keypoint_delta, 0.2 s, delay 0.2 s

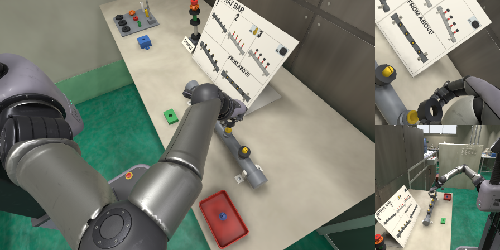R 87 497 340, -1 100 0, 83 1 56, 27, tips 13 20 104, 20 60 105, 4 59 104, -9 35 47. Base. Camera 629, -7 83 55, 100 8 0

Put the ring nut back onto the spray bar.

R499527500513500509489499493t502519495i499489497m500491497r500500500 B500500500
